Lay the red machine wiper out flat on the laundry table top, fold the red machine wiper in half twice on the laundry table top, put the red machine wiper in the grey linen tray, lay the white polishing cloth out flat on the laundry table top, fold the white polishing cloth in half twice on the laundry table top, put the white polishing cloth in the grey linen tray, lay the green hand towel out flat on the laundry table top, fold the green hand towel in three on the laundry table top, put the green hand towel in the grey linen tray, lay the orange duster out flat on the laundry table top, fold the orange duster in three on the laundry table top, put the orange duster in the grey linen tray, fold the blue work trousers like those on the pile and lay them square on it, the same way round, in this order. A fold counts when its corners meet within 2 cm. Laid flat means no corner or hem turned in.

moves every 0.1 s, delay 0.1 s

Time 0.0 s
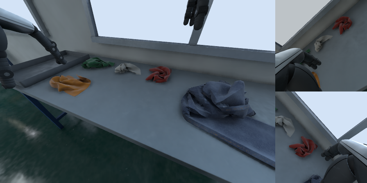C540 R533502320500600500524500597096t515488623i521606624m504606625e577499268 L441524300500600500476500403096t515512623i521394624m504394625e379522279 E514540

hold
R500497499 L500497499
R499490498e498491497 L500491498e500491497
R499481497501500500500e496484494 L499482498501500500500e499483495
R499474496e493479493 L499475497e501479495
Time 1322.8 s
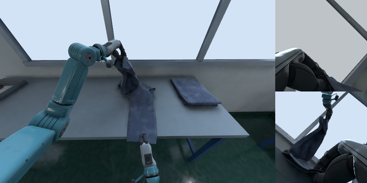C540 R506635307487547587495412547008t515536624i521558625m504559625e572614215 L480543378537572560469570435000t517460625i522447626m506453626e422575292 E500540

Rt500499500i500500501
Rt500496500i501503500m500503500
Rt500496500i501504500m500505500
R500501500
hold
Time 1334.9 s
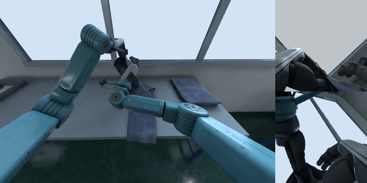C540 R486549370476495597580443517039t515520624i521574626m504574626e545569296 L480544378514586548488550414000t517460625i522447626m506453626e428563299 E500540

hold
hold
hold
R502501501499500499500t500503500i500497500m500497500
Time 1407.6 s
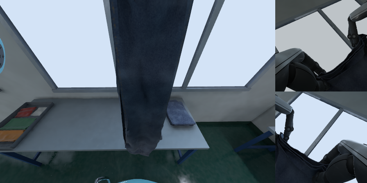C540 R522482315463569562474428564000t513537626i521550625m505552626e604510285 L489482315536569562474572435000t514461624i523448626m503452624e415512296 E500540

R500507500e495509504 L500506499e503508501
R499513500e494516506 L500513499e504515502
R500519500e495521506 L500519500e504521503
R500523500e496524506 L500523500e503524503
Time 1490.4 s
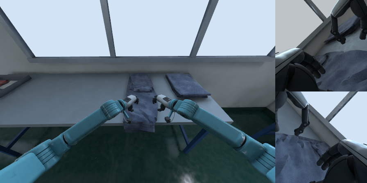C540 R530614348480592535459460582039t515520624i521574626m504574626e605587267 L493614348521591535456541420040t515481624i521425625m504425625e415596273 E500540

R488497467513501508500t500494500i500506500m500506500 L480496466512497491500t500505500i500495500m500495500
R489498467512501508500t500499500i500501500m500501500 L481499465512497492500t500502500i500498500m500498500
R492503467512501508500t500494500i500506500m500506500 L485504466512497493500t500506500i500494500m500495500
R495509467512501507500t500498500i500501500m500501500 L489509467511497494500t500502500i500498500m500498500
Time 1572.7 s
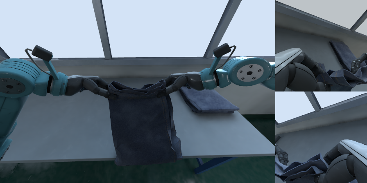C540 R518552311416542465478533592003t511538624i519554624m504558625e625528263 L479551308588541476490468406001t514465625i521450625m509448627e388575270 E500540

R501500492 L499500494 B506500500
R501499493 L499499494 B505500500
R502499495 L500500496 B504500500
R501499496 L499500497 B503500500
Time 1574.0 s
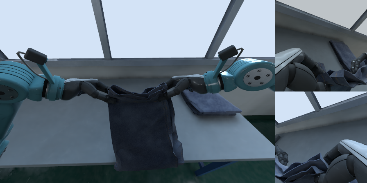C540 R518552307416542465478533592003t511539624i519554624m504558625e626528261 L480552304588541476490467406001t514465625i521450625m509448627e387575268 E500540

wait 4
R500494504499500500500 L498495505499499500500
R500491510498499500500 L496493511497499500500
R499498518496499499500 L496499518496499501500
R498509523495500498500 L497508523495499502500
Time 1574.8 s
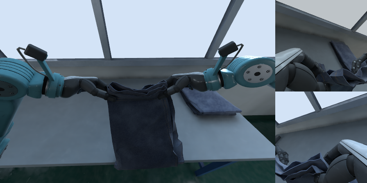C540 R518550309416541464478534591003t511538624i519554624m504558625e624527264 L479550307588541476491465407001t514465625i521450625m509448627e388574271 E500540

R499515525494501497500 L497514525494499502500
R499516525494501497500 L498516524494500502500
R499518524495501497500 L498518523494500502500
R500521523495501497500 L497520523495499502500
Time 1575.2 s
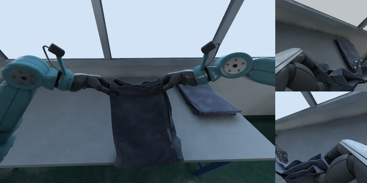C540 R517556319417541461480543588003t511538624i519554624m504558625e619529272 L479556316587541473492457410001t514465625i521450625m509448627e392575273 E500540

R500522522495500496500 L497521523495499502500
R499522521495500496500e486502516 L497522522495499502500
R498523519495501497500 L497523519495499502500
R499524516495502497500 L497524516494499502500
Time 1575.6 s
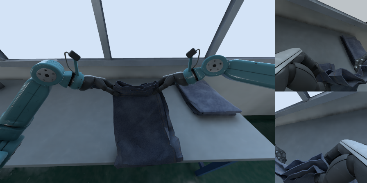C540 R516565328419541458482550585003t510538624i519554624m504558625e613531279 L478565325586541471494450413001t514465625i521450625m509448627e394577274 E500540

R500524514495501497500 L498524515494499502500
R500523514495501498500 L498523515494498502500
R499523514494501498500 L498523514494498502500
R499523514494501497500 L498524513494499502500
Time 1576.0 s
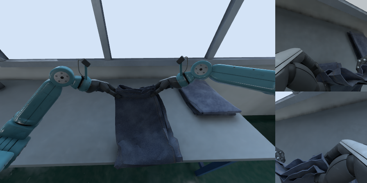C540 R516574333420541457484556582003t510538624i519554624m504558625e610534282 L477574331586541469497444417001t513465625i521450625m509448627e396578275 E500540

R499523514494501497500 L497524514494499502500
R500524514494501497500 L497525515494499502500
R501527516492502497500 L497527515492498502500
R501530517490503497500e480511514 L497529515489497502500
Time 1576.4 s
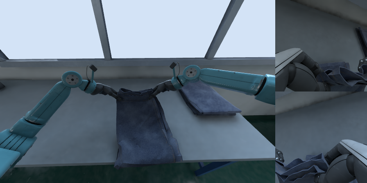C540 R515585340420539454488565575002t510539624i519554624m504558625e602541289 L477585337585539466499436424001t513465625i521451625m509448627e401580277 E500540

R500532517489503496500 L497531515488497502500
R500529515490502496500 L497529515489498502500
R501518509493501497500 L498518509493499501500
L499507503
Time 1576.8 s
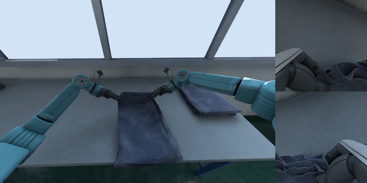C540 R515596346421535451493575565002t510539623i519554624m504558625e594545293 L476597343586535463503424435001t513465625i521451625m509448627e406581280 E500540

R501501500
hold
hold
hold
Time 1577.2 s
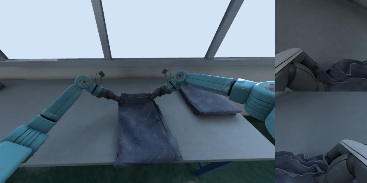C540 R515597346421536450494576564002t510539623i519554624m504558625e593545294 L476597343586535463503424435001t513465625i521451625m509448627e406581280 E500540

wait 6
R501507504497501499500 L497507504496498501500
R500514508493502499500 L496514507492497501500
R499517509491502498500 L496517509491497501500
R500517509490502497500 L497517509490498500500
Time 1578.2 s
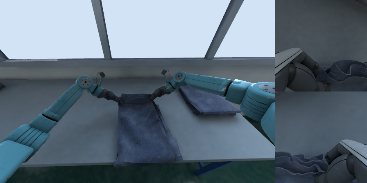C540 R515601348420533450496580560002t510539623i519554624m504558625e588548296 L476601345587533463505419441001t513465625i521451625m509448627e408580282 E500540

R500518509488503497500 L497518509488497501500
R500520510486503497500 L498520509486496501500
R499517508487503497500 L497517508487496501500
R499512504490502498500 L497513505489497500500
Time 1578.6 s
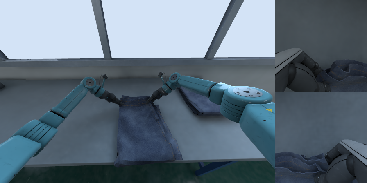C540 R514608352419527447501590544002t510539623i519554624m504558625e573555299 L475608348588527461508410457001t513465625i521451625m509448627e414579286 E500540

R500507501494502499500 L498506503
R501504499m501490496 Lt506467486
hold
hold
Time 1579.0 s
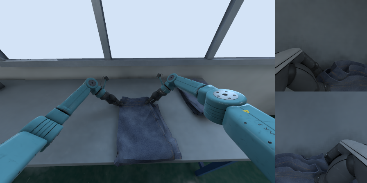C540 R514609353418524448503593538002t510538624i519554624m504557625e569556300 L475611349589524461509407463001t513465625i521451625m509448627e416578287 E500540

Rt508529488i501485493m500490495
hold
hold
Rt507529487i497485493
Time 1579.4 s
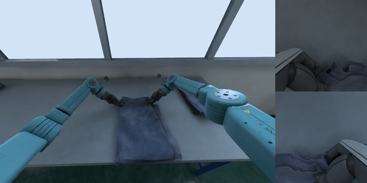C540 R514610352418524448503593538002t511538624i523553624m505558626e569556299 L475610349589524461509407463001t513466625i521451625m509448627e416578287 E500540

hold
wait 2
Ri499484493
hold
Rm500488495
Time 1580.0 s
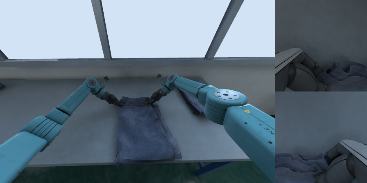C540 R514610352418524448503593538002t511538624i522553625m505558626e569556299 L475610349589524461509407463001t513466625i521451625m509448627e416578287 E500540

hold
hold
L500496499
L501493498t505472489i498513494m496511494
L501492498t503488496i499499499m496501497
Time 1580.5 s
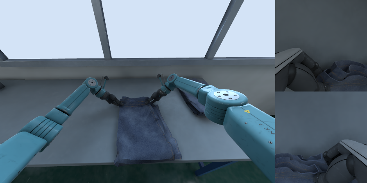C540 R514610352418524448503593538002t511538624i524552624m505558626e569556299 L475609349589524461509407463002t512466625i520450625m508448627e416578287 E500540

L500492499t503495499i501496500m497498498
L491495500t504502500i503488501m498491499
Rt507530487 L480498501t503510500i502484500m498486499
L472500500t502512499i501485498m498486499
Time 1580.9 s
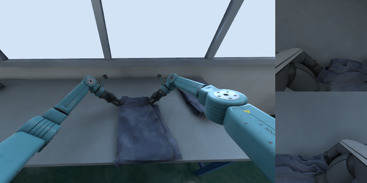C540 R514610352418524448503593538002t511538624i524552625m505558626e569556299 L471607349589524461509407463015t515468625i522437626m504438625e414577287 E500540

L470498498t501508499i500492499m500493500
L471491494t500502500i499500500m500499501
L475485492
L485488494m500501500
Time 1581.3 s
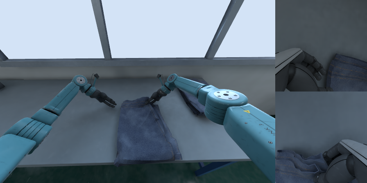C540 R514610352418524448503593538002t511538624i524552625m505558626e569556299 L460603347589524461509408463028t516475624i521431625m504432626e407576284 E500540

hold
L500500499i500501500
hold
hold
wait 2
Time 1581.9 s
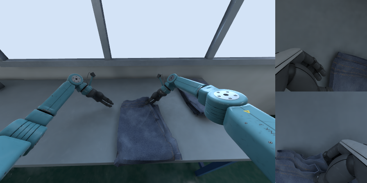C540 R514610352418524448503593538002t511538624i524552625m505558626e569556299 L458602346589524461509407463027t516474625i521433625m504432625e405576283 E500540

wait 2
R500497499
R500495497t506523491i497489495m499490495
R500493497t505505497i498501499m499499498
R500493496t504499500i499504501m499499499
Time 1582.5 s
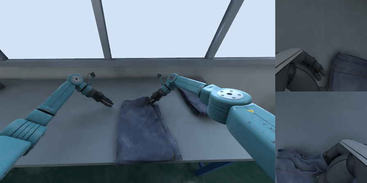C540 R514608351418524448503593538003t511538624i523554625m504558626e572555299 L458602346589524461509407463027t516474625i521433625m504432625e405576283 E500540

R503494493t504492500i498510501m500505499
R508497491t504486500i498515500m500512499
R518499492t502486500i498515499m500514499
R527500495t500493500i498511499m500512500
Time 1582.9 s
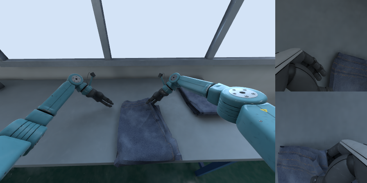C540 R517607348418524448503593538028t516526624i521570625m504567624e581553298 L458602346589524461509407463027t516474625i521433625m504432625e406576283 E500540

R534500498t499499500i499506499m500508500
R535498499
R532490497i500499500m500502500
R526482495i501497500m499500501e521486493
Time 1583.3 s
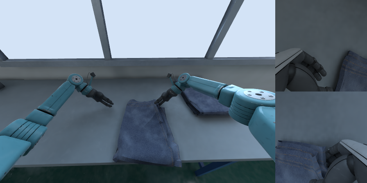C540 R530606348418524448503593538035t515524624i520576624m505574624e587553296 L458602346589524461509407463027t516474625i521433625m504432625e406576283 E500540

R515485496i501496501m499499501
Ri501496501m500496501
R500500500i501496500m500496500
Rm500496500
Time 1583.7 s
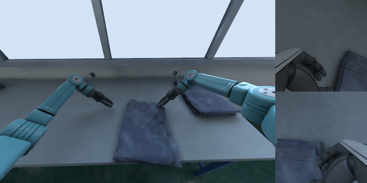C540 R535601346418524448503593538031t515524624i521571625m504571625e593549294 L458602346589524461509407463027t516474625i521433625m504432625e406576283 E500540

Ri500498500
hold
hold
R500501499
hold
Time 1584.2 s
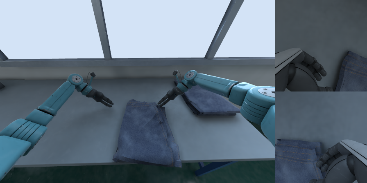C540 R535602346418524447503593538029t515524624i521569625m504569625e593549294 L458602346589524461509407463027t516474625i521433625m504432625e406576283 E500540

hold
hold
R500493500507499498500t500499500i500501500m500501500 L503493500507500503500t499501500i500498500m500499500
R500485498515499496500t500498500i500503500m500503500 L506486499514501506500t499502500i500497500m500497500
R500481496519500495500 L507482498517501507500t500503500i500497500
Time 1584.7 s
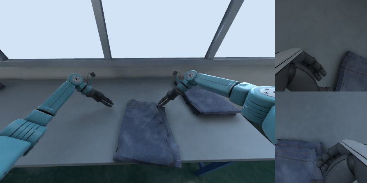C540 R535600346419529449504590544030t515524624i521569625m504569625e598546291 L459601346588529463511410457028t515475625i521432625m504432625e403576281 E500540

R499482496518500495500t500497500i500503500m500503500 L507482498518501507500
R499482497518499495500t500498500 L507482499518501506500t500503500i500497500m500497500e486497492
R499482497518499495500t500497500i500502500m500502500 L507483498517501506500i500498500m500498500
R498486496518500495500t500497500i500503500m500503500e515481487 L509486496517502507500t500504500i500496500m500496500
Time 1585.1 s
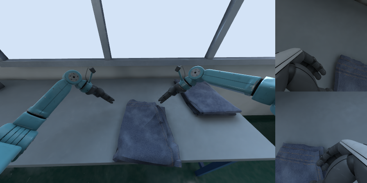C540 R535593345422548459510574566036t515521624i521573625m504573625e607538285 L462594346584546471519426436035t515478625i521428625m504428625e398575278 E500540

R497491495518500495500 L511490494518502507500t500502500i500498500m500498500
R497493495518499495500t500496500i500504500m500504500 L511493494518501506500t500505500i500495500m500495500
R497493494518499495500t500497500i500502500m500502500 L511494494517501506500t500502500i500498500m500498500
R497493494518500495500t500495500i500504500m500504500 L512493494517501507500t500506500i500495500m500495500
